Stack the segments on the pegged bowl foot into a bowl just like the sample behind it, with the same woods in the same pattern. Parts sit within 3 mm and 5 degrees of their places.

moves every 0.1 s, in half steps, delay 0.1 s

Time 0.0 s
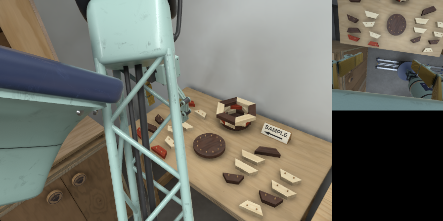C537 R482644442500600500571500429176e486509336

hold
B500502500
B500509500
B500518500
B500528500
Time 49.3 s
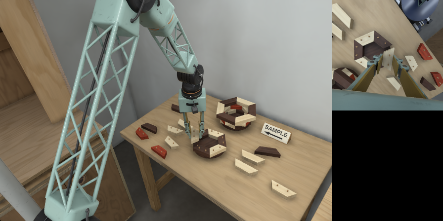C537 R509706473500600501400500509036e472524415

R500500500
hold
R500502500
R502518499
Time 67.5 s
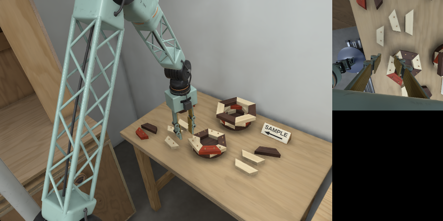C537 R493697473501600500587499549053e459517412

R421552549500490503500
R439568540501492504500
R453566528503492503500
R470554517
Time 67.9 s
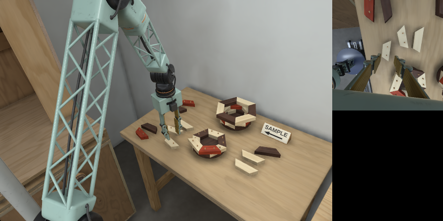C537 R479709482501600499584500554053e455524425

R482540510
R492520506503500503500
hold
hold
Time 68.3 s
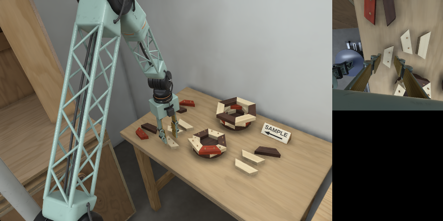C537 R477714483500600500583500555053e455528429

hold
R500522500
R499540498
R500544500
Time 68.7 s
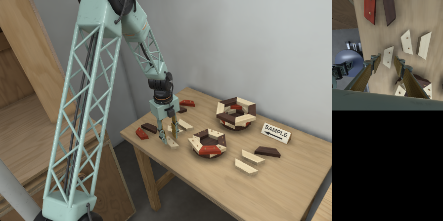C537 R477719483500600500583500555053e456530431

R499530498
R500518500
R500512500
hold
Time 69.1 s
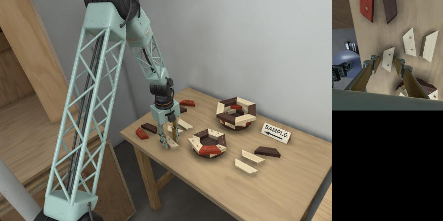C537 R477723483500600500583500555053e457533434

hold
hold
R500500500500500500475
hold
hold
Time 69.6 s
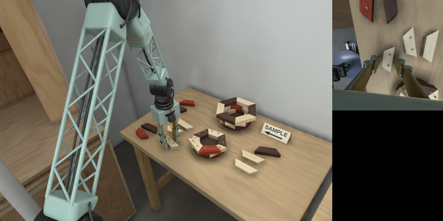C537 R477723483500600500583500555052e457533434

hold
hold
hold
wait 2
R500466500
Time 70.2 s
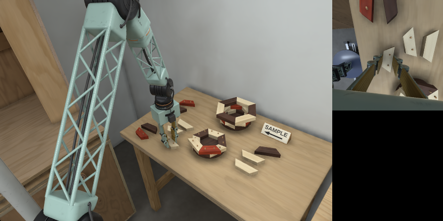C537 R477723483500600500583500555036e457533434

R504430499
R521398491500508500500
R543394486498518501500
R568406475497532503500
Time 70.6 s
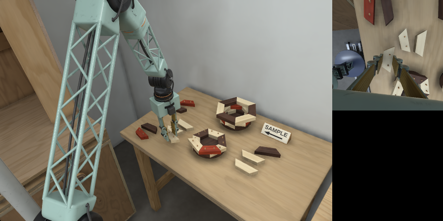C537 R481705482500600501587499550036e455522421

R587428470498546501500
R607460463497558500500
R618478457497566500500
R625494456497568497500
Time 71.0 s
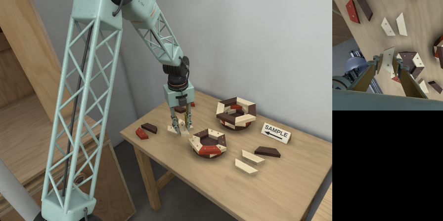C537 R501694474498600501599501513036e464518410

R624504455497568497500
R624508455499570496500
R622514456499568496500
R609518462499560496500
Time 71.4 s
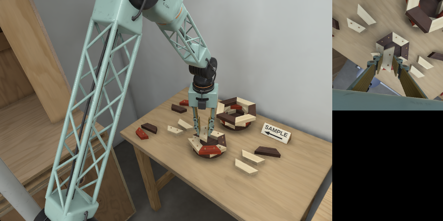C537 R526696465498600501593502464036e479521405

R591522466496550495500
R565522475498532494500
R541520484499516496500
R521512493
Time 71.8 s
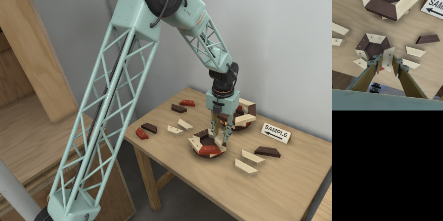C537 R541700460499600501581501442036e489526404

hold
hold
hold
R500518503
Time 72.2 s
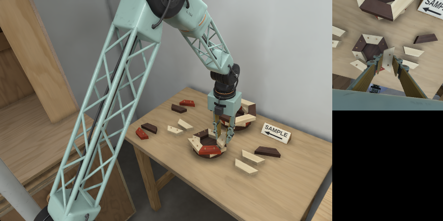C537 R542700459500600500581500442036e489526404

R499534506
R498536507
R495524504
R496516501
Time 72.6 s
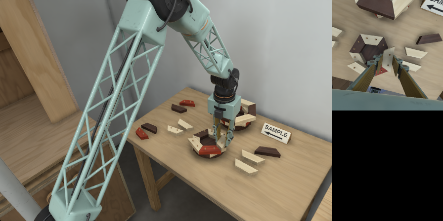C537 R541706460499600500581500442036e491529408

R498518501
R500516500
R500514500
R500510500
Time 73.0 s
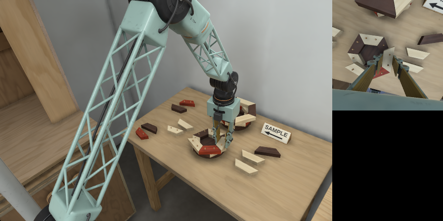C537 R541710460500600500581500442036e492531409

hold
hold
R500504500500500500516
hold
hold
